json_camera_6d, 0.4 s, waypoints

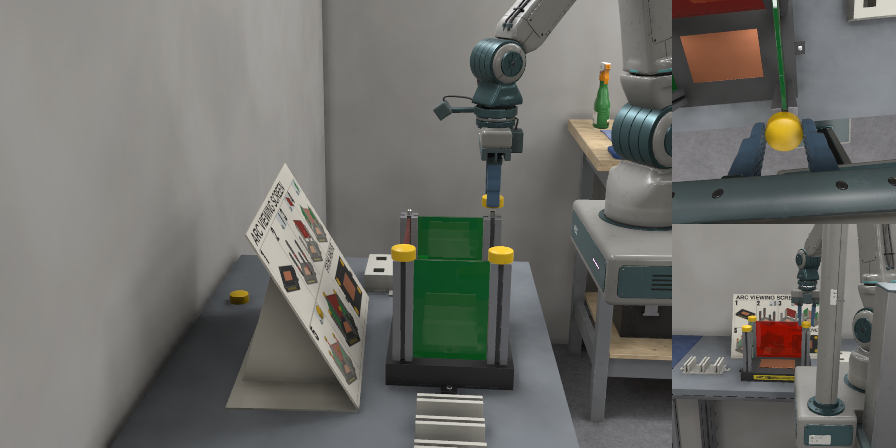R 262 -47 1443, 1 96 30, 12 -30 95, 35. Base. Camera 619, -2 -96 -30
{"arm": {"position": [0.262, -0.047, 1.443], "rotation": [-0.992, -0.022, 0.121, 0.122, -0.295, 0.948], "gripper": 0.035}, "base": [0.000, 0.000, 0.000]}

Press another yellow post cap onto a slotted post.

{"arm": {"position": [0.262, -0.046, 1.445], "rotation": [-0.992, -0.023, 0.120, 0.122, -0.295, 0.948], "gripper": 0.025}, "base": [0.000, 0.000, 0.000]}
